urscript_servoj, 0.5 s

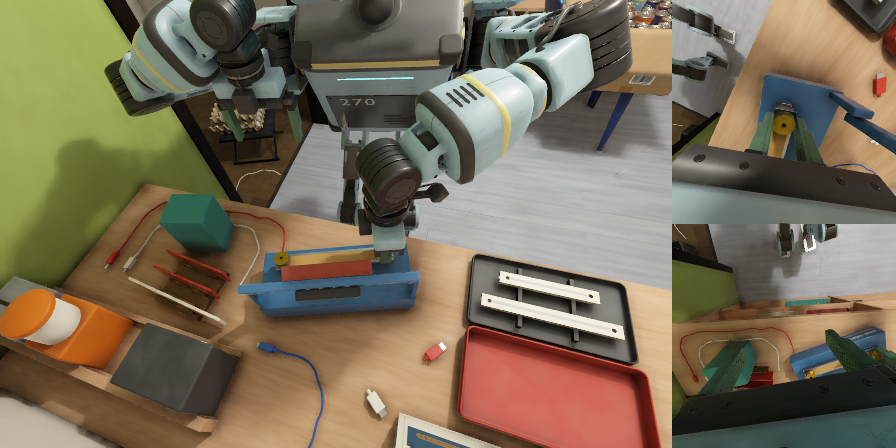R joints 135 42 -64 117 -63 115 -97, 389 -189 235, 0 0 -100, 0 100 0, 110. L joints 150 12 -118 82 -58 75 159, 549 47 100, 0 0 -100, 99 17 0, 29. Torso joints 345. Camera 841 56 624, -54 -17 -82, -14 98 -11
servoj([2.3544, 0.7382, -1.1216, 2.0394, -1.1023, 2.0098, -1.6932]) # right
rq_move(0) # right
servoj([2.6140, 0.2032, -2.0528, 1.4322, -1.0209, 1.3086, 2.7760]) # left
rq_move(188) # left
set_torso([0.345])

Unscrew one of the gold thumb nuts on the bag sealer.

servoj([2.6151, 0.2029, -2.0522, 1.4307, -1.0196, 1.3104, 2.7779]) # left
rq_move(162) # left
